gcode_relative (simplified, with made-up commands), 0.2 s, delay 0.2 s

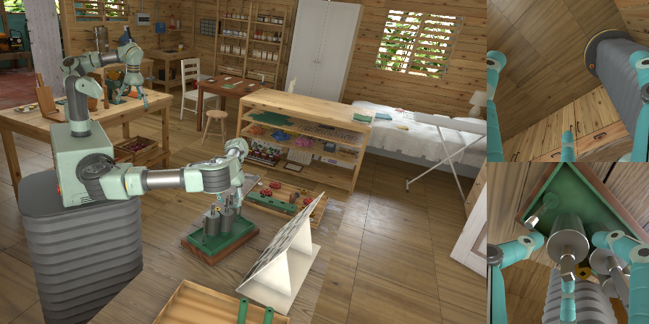R 541 -224 168, 1 0 -100, -87 -49 0, 64, tips 0 -40 147, 35 20 147, -34 20 146. L 329 440 413, 0 0 -100, 44 -90 0, 142, tips 0 82 147, 71 -41 147, -71 -41 147. Base. Camera -95 -1201 910, 51 74 -43, 85 -52 10

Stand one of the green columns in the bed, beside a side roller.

T1 G91 G1 X-12.2 Y-37.1 Z35.5 A0.0 B0.0 C0.0 S56.4
T1 M100 (thumb) 0.0 4.0 -1.0
T1 M100 (index) -4.9 -3.5 -1.0
T1 M100 (middle) 4.4 -2.6 -1.0
